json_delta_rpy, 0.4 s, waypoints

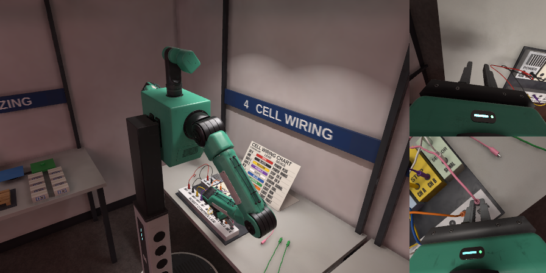R 217 -244 79, 44 -25 -86, -49 -87 0, 12. L 443 449 191, 0 0 -100, 0 -100 0, 27. Base. Camera -509 -1103 1089, 50 76 -42, 83 -55 -1

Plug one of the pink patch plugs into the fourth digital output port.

{"right": {"position": {"x": -0.2, "y": 0.9, "z": -4.8}, "grip": 0.00}, "left": {"position": {"x": 0.2, "y": -0.1, "z": 0.0}}, "base": {"forward": -0.1, "left": 0.1, "turn_left": 0.0}}
